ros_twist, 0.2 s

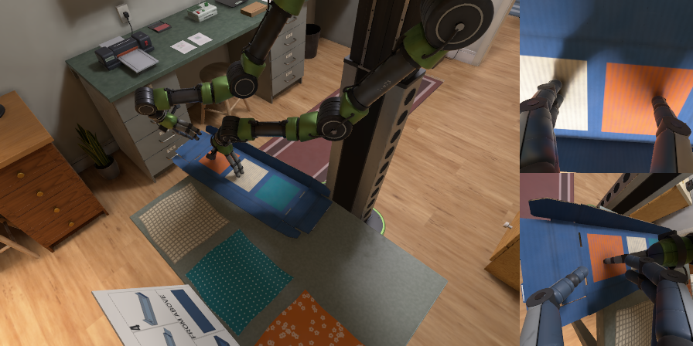R 450 -432 106, -50 51 -70, -7 78 62, 52, tips 0 -35 145, 12 34 147, -12 34 147. L 411 -285 17, 0 1 -100, 15 -99 -1, 126, tips 0 76 145, 12 -71 148, -12 -71 148. Base. Camera 823 463 950, -39 -51 -77, -74 67 -7

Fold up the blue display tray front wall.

right_twist: {linear: {x: 0.000, y: 0.000, z: 0.000}, angular: {x: 0.00, y: 0.00, z: 0.00}}
right_gripper: {position: 0.052}
right_thumb: {thumb_x: 0.000, thumb_y: 0.000, thumb_z: 0.000}
right_index: {index_x: 0.000, index_y: 0.000, index_z: 0.000}
right_middle: {middle_x: 0.000, middle_y: 0.000, middle_z: 0.000}
left_twist: {linear: {x: -0.039, y: 0.008, z: 0.002}, angular: {x: 0.02, y: -0.01, z: -0.08}}
left_gripper: {position: 0.112}
left_thumb: {thumb_x: 0.000, thumb_y: -0.005, thumb_z: 0.003}
left_index: {index_x: 0.000, index_y: -0.006, index_z: -0.004}
left_middle: {middle_x: 0.000, middle_y: -0.007, middle_z: 0.001}
cmd_vel: {linear: {x: 0.000, y: 0.000}, angular: {z: 0.00}}
